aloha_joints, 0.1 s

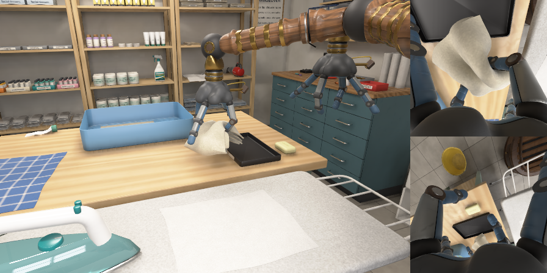R joints 31 90 -81 100 91 -99 -41, 678 -72 182, 0 0 -100, -34 94 0, 75, tips 0 -47 179, 146 0 158, 0 47 179, -146 0 158. L joints -33 99 101 83 -100 -79 -8, 781 311 105, 0 0 -100, -76 -65 0, 42, tips 0 35 179, 145 0 159, 0 -27 179, -144 0 159. Torso joints 300. Camera -67 622 424, 89 -29 -35, -32 -95 -2
[-0.577, 1.725, 1.770, 1.457, -1.744, -1.387, -0.143, 0.21, 0.000, 0.035, 0.179, 0.145, 0.000, 0.159, 0.000, -0.027, 0.179, -0.144, 0.000, 0.159, 0.542, 1.567, -1.409, 1.739, 1.592, -1.728, -0.718, 0.38, 0.000, -0.047, 0.179, 0.146, 0.000, 0.158, 0.000, 0.047, 0.179, -0.146, 0.000, 0.158, 0.300]

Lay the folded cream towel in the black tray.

[-0.610, 1.710, 1.755, 1.438, -1.732, -1.404, 0.060, 0.21, 0.000, 0.034, 0.179, 0.144, 0.000, 0.159, 0.000, -0.025, 0.178, -0.144, 0.000, 0.159, 0.543, 1.567, -1.409, 1.740, 1.592, -1.728, -0.718, 0.38, 0.000, -0.048, 0.178, 0.146, 0.000, 0.158, 0.000, 0.047, 0.178, -0.146, 0.000, 0.158, 0.300]
